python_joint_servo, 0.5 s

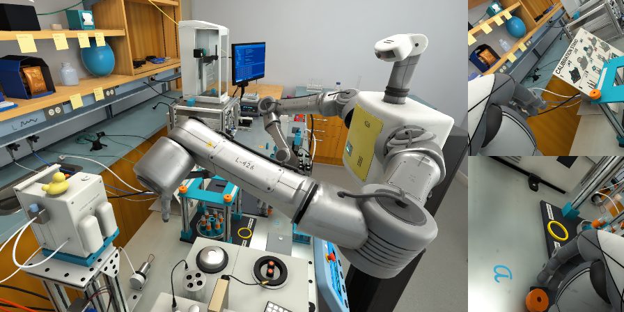R joints 66 48 -113 133 2 -54 85, 410 -36 33, 0 0 -100, 64 76 0, 39, tips 14 23 134, 26 78 136, 7 79 135, -11 43 71. L joints 69 73 -50 83 121 -60 -38, 726 335 351, 13 -23 -96, -50 83 -26, 104, tips 9 10 133, 25 -112 135, 6 -113 135, -11 -113 131. Torso joints 852. Base. Camera 528 829 731, 4 -89 -46, -100 -6 3
right.servo_j([1.160, 0.831, -1.978, 2.329, 0.037, -0.943, 1.481])
right.gripper.move(0.039)
right.move_thumb(0.014, 0.023, 0.134)
right.move_index(0.026, 0.078, 0.136)
right.move_middle(0.007, 0.079, 0.135)
right.move_ring(-0.011, 0.043, 0.071)
left.servo_j([1.200, 1.266, -0.873, 1.456, 2.119, -1.042, -0.667])
left.gripper.move(0.104)
left.move_thumb(0.009, 0.010, 0.133)
left.move_index(0.025, -0.112, 0.135)
left.move_middle(0.006, -0.113, 0.135)
left.move_ring(-0.011, -0.113, 0.131)
torso.move(0.852)
base.move(0.000, 0.000, 0.000)

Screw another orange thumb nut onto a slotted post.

right.servo_j([1.146, 0.828, -1.977, 2.317, 0.024, -0.938, 1.480])
right.gripper.move(0.033)
right.move_thumb(0.015, 0.027, 0.134)
right.move_index(0.026, 0.073, 0.136)
right.move_middle(0.007, 0.075, 0.135)
right.move_ring(-0.011, 0.043, 0.070)
